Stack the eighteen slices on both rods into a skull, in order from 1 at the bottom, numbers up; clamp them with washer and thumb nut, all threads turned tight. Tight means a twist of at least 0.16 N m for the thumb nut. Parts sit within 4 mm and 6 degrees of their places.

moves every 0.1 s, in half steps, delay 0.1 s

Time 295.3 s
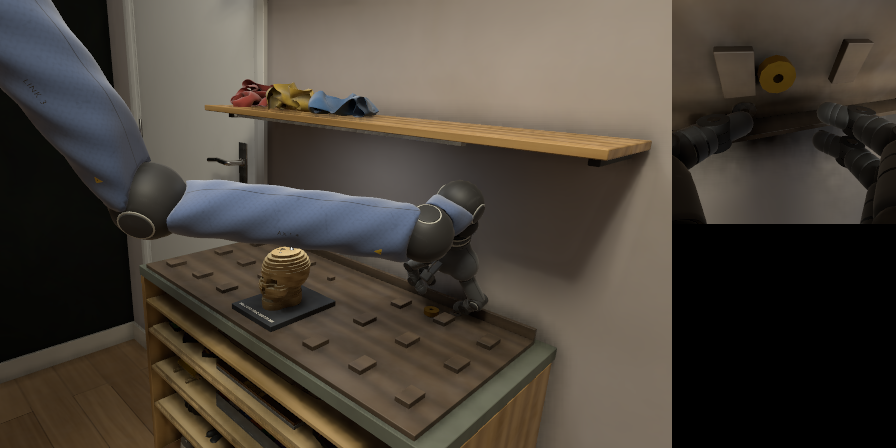C516 R556602471508586550429470564059t500459667i515540669m485540669e428544431

hold
R497498499t500498501
R497498499501500502500
Rt500497501
hold
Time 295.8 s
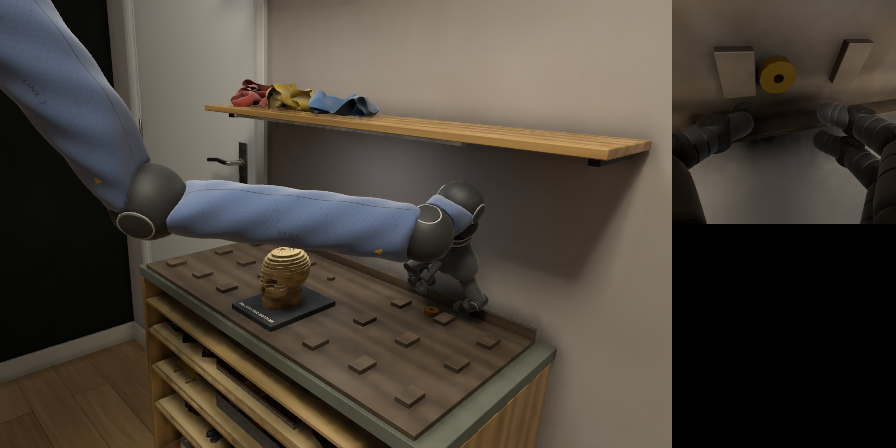C516 R556602471508586550429470564059t500459667i515540669m485540669e428544431

hold
R498498496
R501500493
R503500492t500496502
R504498489
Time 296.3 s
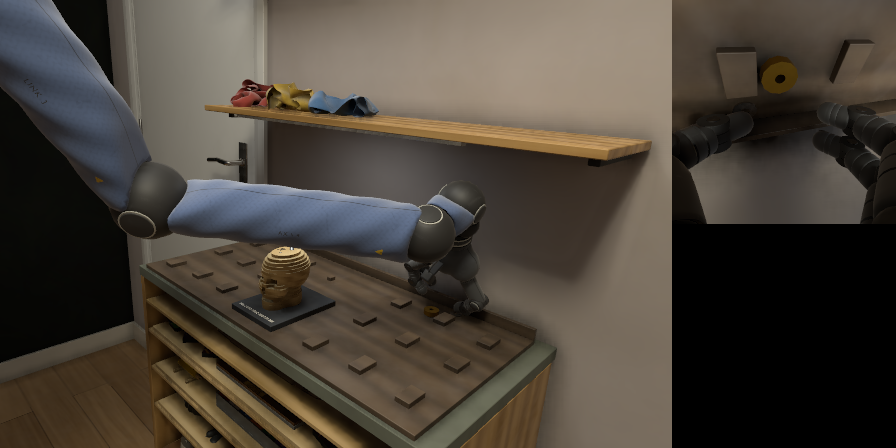C516 R556602470507586550429469564058t500459667i515540669m485540669e428544431

R507498486
R507500483
R507500483
R506500484t500495501
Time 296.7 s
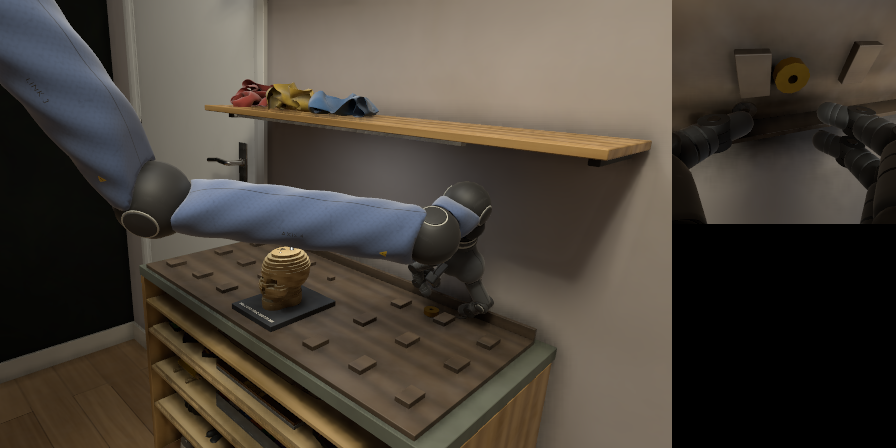C516 R558602468508586550429470564059t500459668i515540669m485540669e430543430

R506500484
R506500484
R506500484t500495501
R506498484t500495501
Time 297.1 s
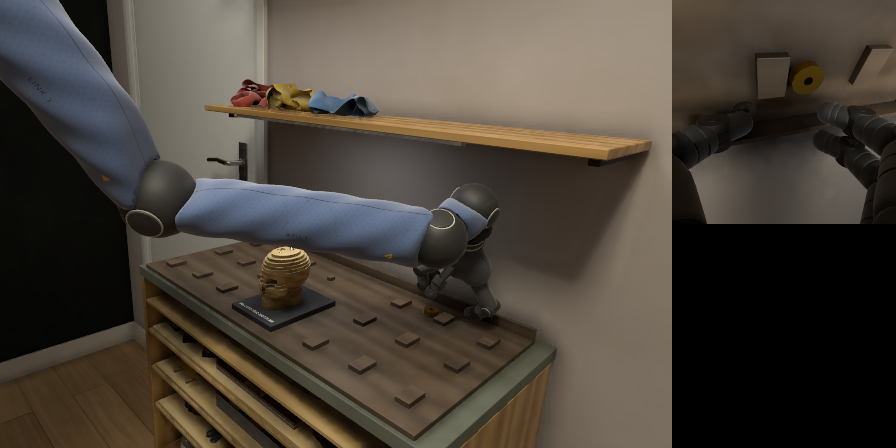C516 R560602465507586550429469564059t500459668i515540669m485540669e432543430

R507498483
R507500483t500495501
R507500483
R506500484
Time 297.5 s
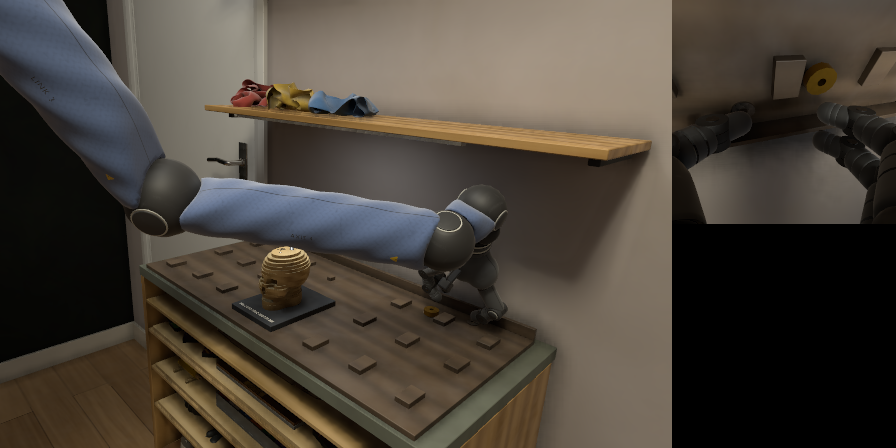C516 R562602462507586550429469564060t500458668i515540669m485540669e434542429

R506500484
R506500484
R505500482
R505500482t500496501
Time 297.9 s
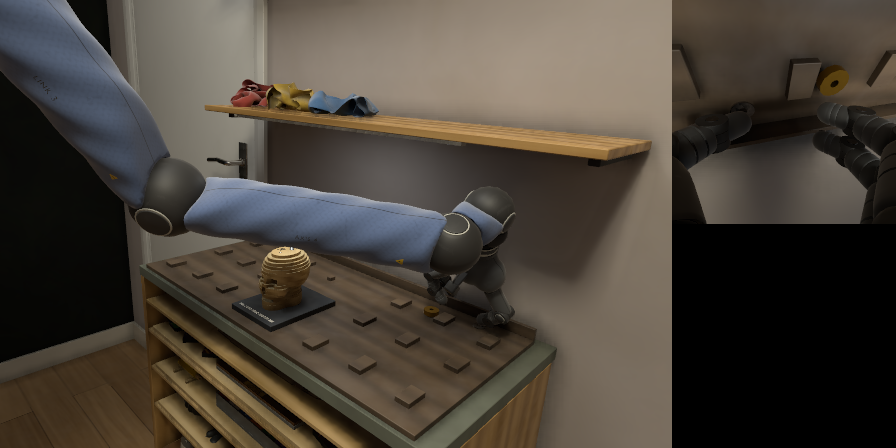C516 R564602459507586550429469564060t500457668i515540669m485540669e436541428

R506500484
R507498483t500497501
R507498483
R506500484
